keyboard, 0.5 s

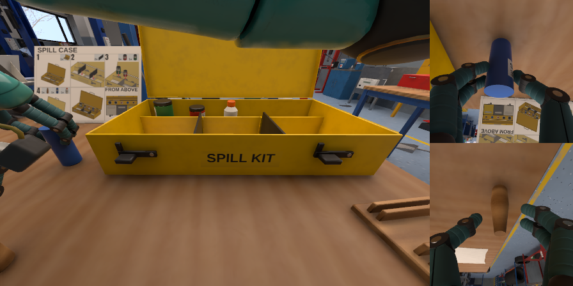R -262 147 73, -36 93 -9, 26 0 -97, 54, tips 0 -36 145, 12 35 146, -12 35 146. L -348 141 276, -3 91 42, -100 0 -6, 30, tips 0 23 145, 12 -24 146, -12 -25 147. Base. Head 0 30. Camera 1066, 0 50 87, 100 0 0

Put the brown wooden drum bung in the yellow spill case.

R> x16 thumb 0 9 0 index 0 -9 0 middle 0 -9 0 L> x15 middle 0 1 -1
